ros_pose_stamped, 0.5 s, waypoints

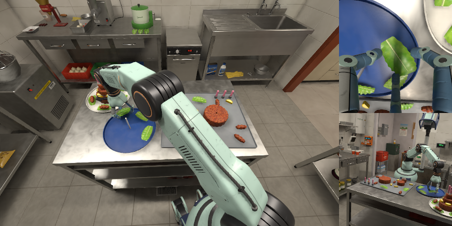R 576 277 911, 0 0 -100, 70 -71 0, 60, tips 0 -36 147, 34 19 146, -34 20 147. Base. Head -20 52. Camera 45 185 1497, 59 -21 -78, -34 -94 0
pose: {position: {x: 0.5763, y: 0.2767, z: 0.9110}, orientation: {x: -0.925, y: -0.379, z: 0.002, w: 0.001}}
gripper: {position: 0.0602}
thumb: {thumb_x: 0.0000, thumb_y: -0.0359, thumb_z: 0.1466}
index: {index_x: 0.0339, index_y: 0.0194, index_z: 0.1465}
middle: {middle_x: -0.0337, middle_y: 0.0203, middle_z: 0.1466}
base: {forward: 0.0000, left: 0.0000, turn_left: 0.000}
head: {pan: -0.342, tilt: 0.899}

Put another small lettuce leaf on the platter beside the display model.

pose: {position: {x: 0.5758, y: 0.2916, z: 0.9025}, orientation: {x: -0.927, y: -0.374, z: -0.002, w: 0.000}}
gripper: {position: 0.0452}
thumb: {thumb_x: 0.0000, thumb_y: -0.0338, thumb_z: 0.1463}
index: {index_x: 0.0288, index_y: 0.0166, index_z: 0.1455}
middle: {middle_x: -0.0297, middle_y: 0.0194, middle_z: 0.1461}
base: {forward: -0.0001, left: 0.0002, turn_left: 0.000}
